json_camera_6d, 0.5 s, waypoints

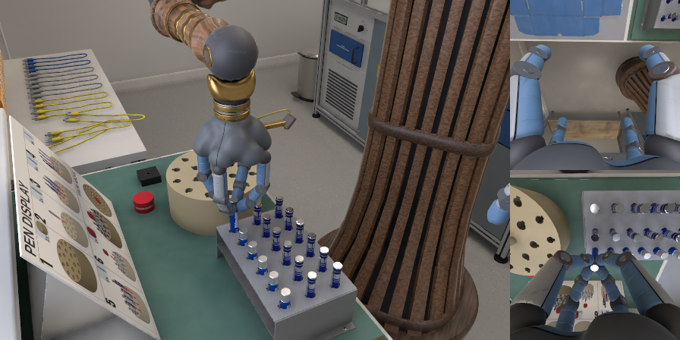R -39 58 841, -1 83 55, -33 52 -79, 12, tips 0 -16 178, 15 0 178, 0 15 178, -16 0 178. L 392 70 505, -1 83 56, -95 -19 26, 195, tips 0 110 179, 110 0 179, 0 -110 179, -110 0 179. Camera 1482, 1 -83 -56
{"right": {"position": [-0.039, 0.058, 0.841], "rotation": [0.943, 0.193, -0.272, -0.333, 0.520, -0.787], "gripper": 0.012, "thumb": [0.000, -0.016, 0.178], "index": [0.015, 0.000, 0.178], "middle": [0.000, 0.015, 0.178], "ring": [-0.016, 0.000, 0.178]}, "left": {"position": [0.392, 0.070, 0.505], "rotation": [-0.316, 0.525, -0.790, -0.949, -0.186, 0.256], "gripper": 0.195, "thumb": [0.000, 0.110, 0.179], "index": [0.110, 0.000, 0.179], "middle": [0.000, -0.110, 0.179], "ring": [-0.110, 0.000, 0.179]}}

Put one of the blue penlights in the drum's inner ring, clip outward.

{"right": {"position": [-0.044, -0.072, 0.785], "rotation": [0.789, 0.353, -0.502, -0.614, 0.434, -0.659], "gripper": 0.000, "thumb": [0.000, -0.010, 0.175], "index": [0.005, 0.000, 0.173], "middle": [0.000, 0.004, 0.172], "ring": [-0.006, 0.000, 0.173]}, "left": {"position": [0.392, 0.070, 0.505], "rotation": [-0.316, 0.524, -0.791, -0.949, -0.186, 0.256], "gripper": 0.195, "thumb": [0.000, 0.110, 0.179], "index": [0.110, 0.000, 0.179], "middle": [0.000, -0.110, 0.179], "ring": [-0.110, 0.000, 0.179]}}
